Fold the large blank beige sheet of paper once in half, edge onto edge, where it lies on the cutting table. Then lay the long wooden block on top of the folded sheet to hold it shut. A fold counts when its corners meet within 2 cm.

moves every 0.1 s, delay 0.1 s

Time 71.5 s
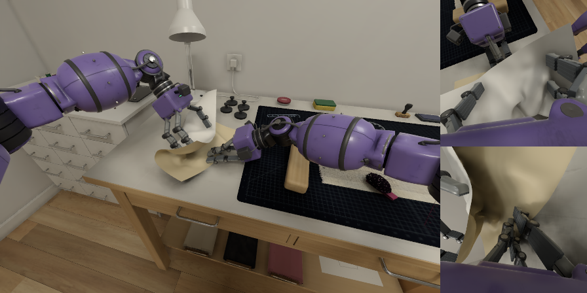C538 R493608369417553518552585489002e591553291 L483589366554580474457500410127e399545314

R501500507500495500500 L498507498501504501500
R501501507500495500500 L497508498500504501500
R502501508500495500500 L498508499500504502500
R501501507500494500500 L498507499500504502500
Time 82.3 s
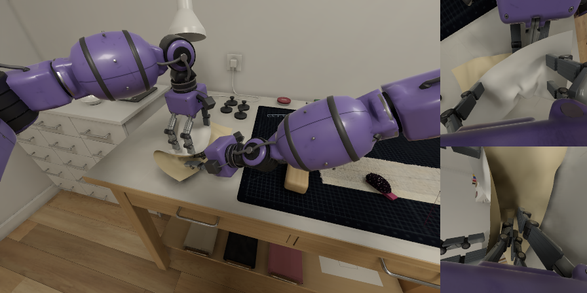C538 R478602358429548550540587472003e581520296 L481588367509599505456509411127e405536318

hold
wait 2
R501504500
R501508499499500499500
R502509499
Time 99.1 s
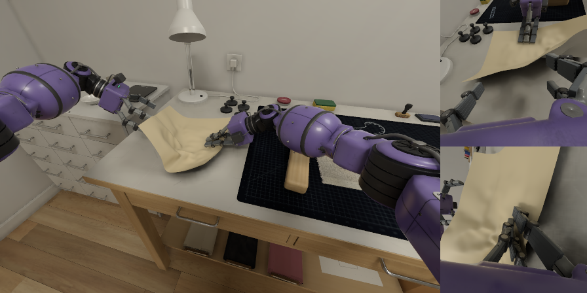C538 R491608390418553524551585485002e573558299 L436587401578562510513501401127e395547311

hold
hold
hold
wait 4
L500506501501499499500
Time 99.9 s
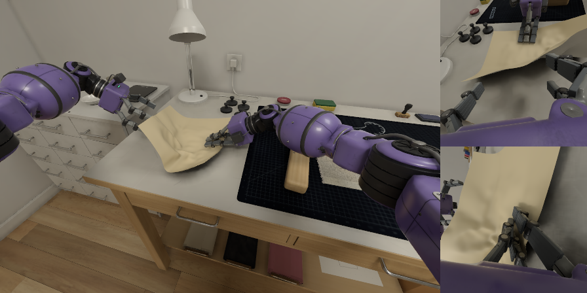C538 R491608390418553524551585485002e573558299 L436587401578562510513501401127e394547311

L500512500501498498500
L501513499500498497500
L504511498499498496500
L508510498499499496500
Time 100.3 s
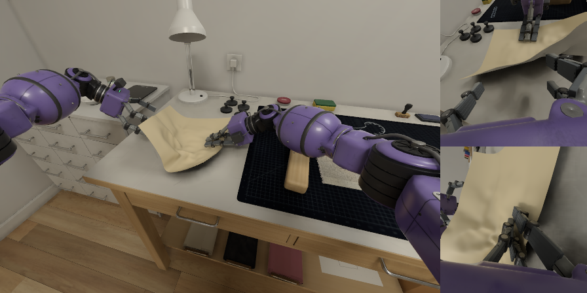C538 R491608390418553524551585485002e573558299 L436591401580559513515501401127e393550309

L509508497498499497500
R499501497 L510502493497500498500
R497501493 L510497490497500499500
R497501491 L510495488497501500500
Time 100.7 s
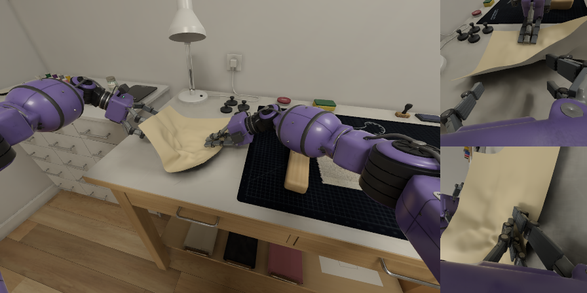C538 R491608389418553524551585485002e574558299 L440594398582556511516497401127e391551307

R497501491 L511495488496501500500
R498501492 L511495489497501500500
R497501492500500500500 L511496488497502500500
R497500492 L510496488498502501500
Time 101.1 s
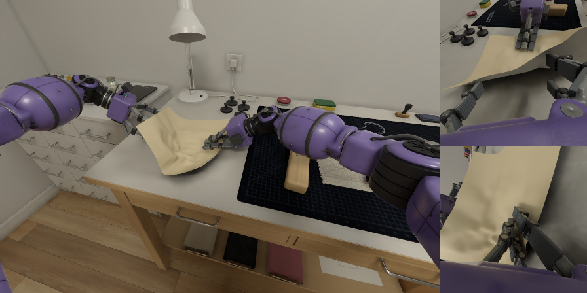C538 R489608386419553524551585485002e577557298 L445592393582557508515492401127e388549305

R497500492 L510496489
R497500492 L511496489499501501500
R497501492 L510496489498501502500
R499501495 L506497493
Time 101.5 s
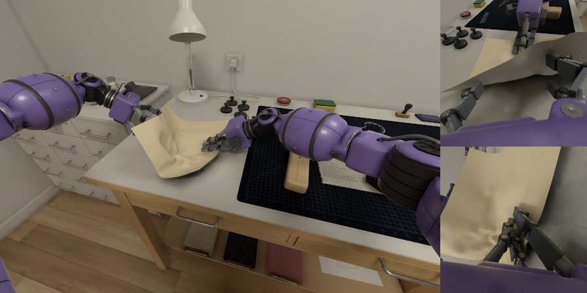C538 R488608383418553524551585485002e580557297 L450590388581559505513490401127e385546302

L502499498500501500500
R500501500
hold
hold
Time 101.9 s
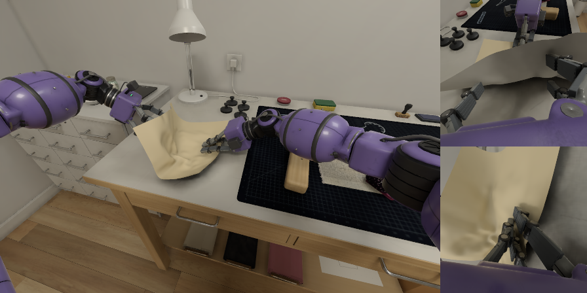C538 R488608382418553524551585485002e581557297 L451589387581559504512490401127e385546302

hold
hold
hold
hold
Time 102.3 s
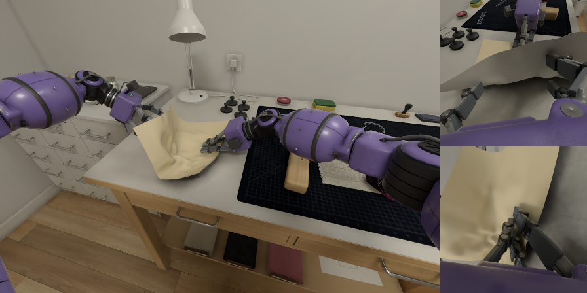C538 R488608382418553524551585485002e581557297 L451589387581559504512490401127e385546302

hold
hold
hold
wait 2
L504498501503504500500
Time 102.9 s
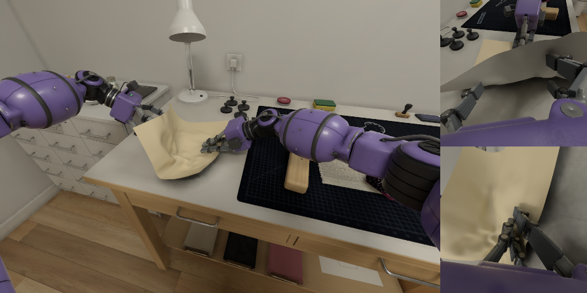C538 R488608382418553524551585485002e581557297 L451589387581559504512490401127e385546302

L508495503507508501500
L510494503508509502500
L511494502508508502500e506496506
L512493501508508503500
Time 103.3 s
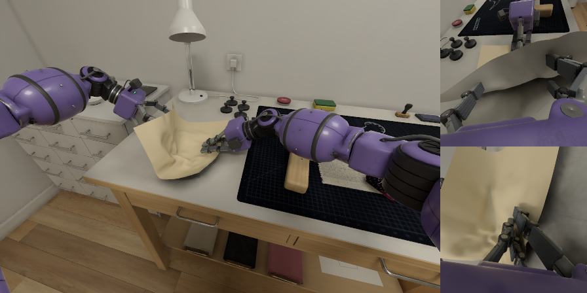C538 R488608382418553524551585485002e580557297 L455587388580560501500501400127e388546305

L513493501507508503500
L514495500506508504500
L515496500506508504500
L515496500506507504500
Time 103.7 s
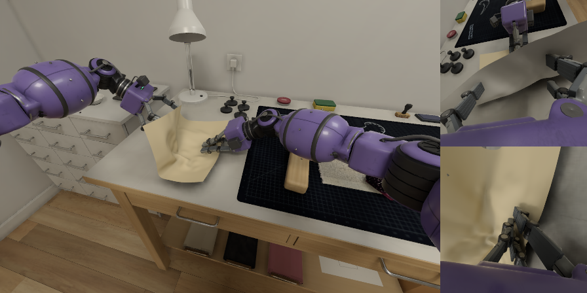C538 R488608382418553524551585485002e580557297 L461584388576565497487511401127e391545308

L515497499505507505500
L516498499505507506500
L517500499504507506500
L516501498503506506500
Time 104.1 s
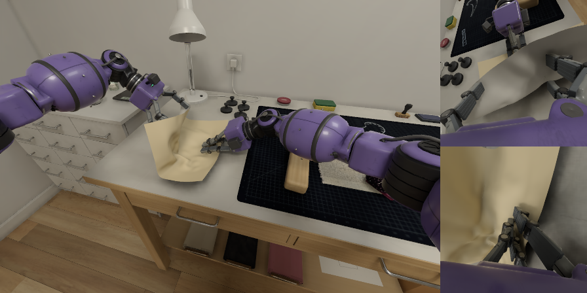C538 R488608382418553524551585485002e580557297 L468584388570571495476517405127e396544312

L516502498503505507500
L515503498503504507500
L514505498503504508500
L514506498502504508500
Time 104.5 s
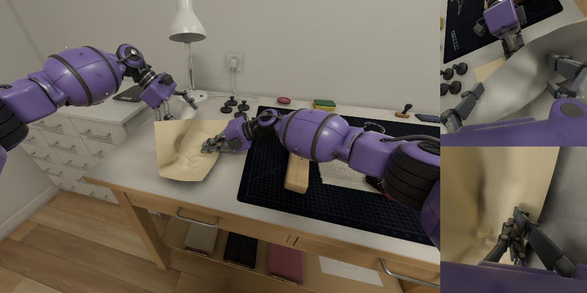C538 R488608382418553524551585485002e580557297 L474585387561579493467518407127e400543315

L513505498502504508500
L508503499
hold
L499500501500500500500
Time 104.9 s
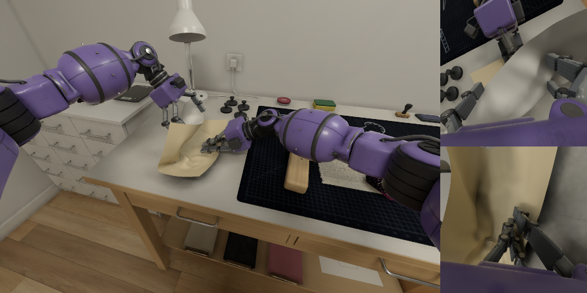C538 R488608382418553524551585485002e580557297 L478586386555583493462517409127e403542317

hold
L501500500
hold
hold
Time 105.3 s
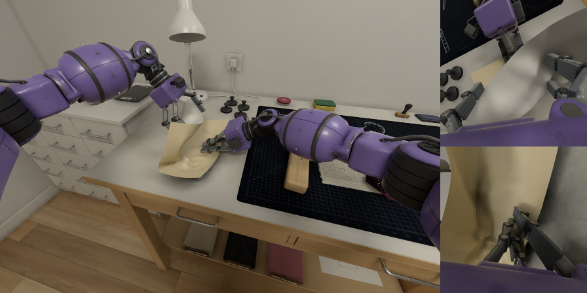C538 R488608382418553524551585485002e580557297 L478586386555583493462517409127e403542317

hold
hold
L499500500501499501500
L495498500503492504500
L490497499504486506500
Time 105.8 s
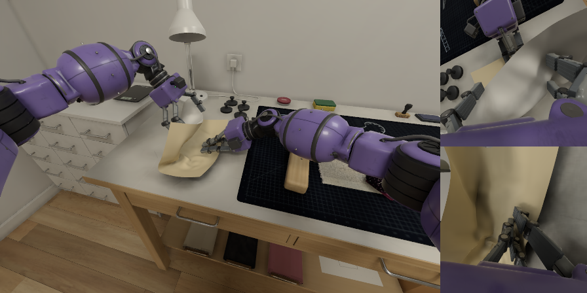C538 R488608382418553524551585485002e580557296 L477586386553585497466518408127e401541316

L488497499504483507500
L488498499502482508500
L490500499499483508500
L491503498495485508500
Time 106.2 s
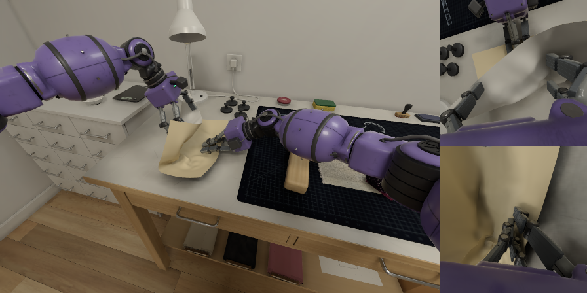C538 R488608382418553524551585486002e580557297 L472585386542590512489518402127e395536311

L492507498491488506500
L496509498488492504500
L500511499487498503500
L505510500488504503500
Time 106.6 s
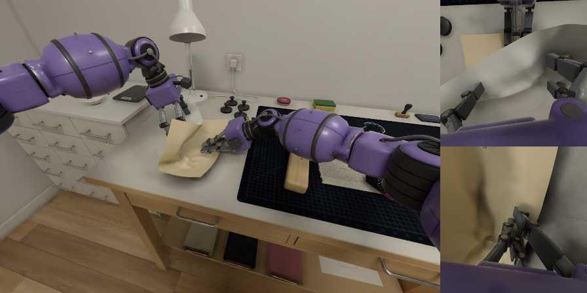C538 R488608382418553524551585485002e581557297 L470589385534594502501502400127e400537315

L508509500492508503500
L510507500496509503500
L510504501499510502500
L511504501501512502500
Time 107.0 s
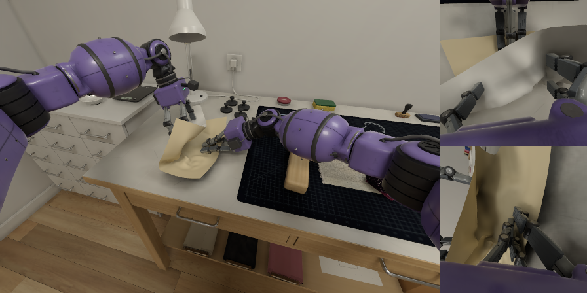C538 R488608382418553524551585485002e580557297 L474592385530595490487494401127e409539321

L512504500501512502500
L512503500501511502500e514498507
L512503500502511502500
L510503500502511501500
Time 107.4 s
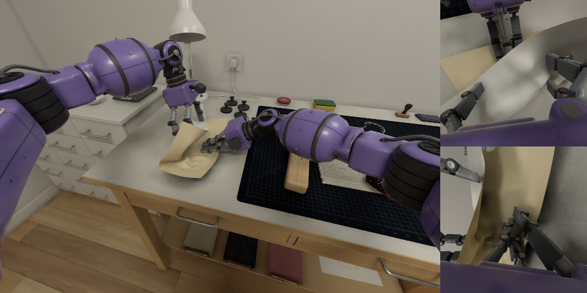C538 R488608382418553524551585485002e580557297 L479593385525596487470495405127e415539324

L506502500501507501500
L502501500
hold
hold
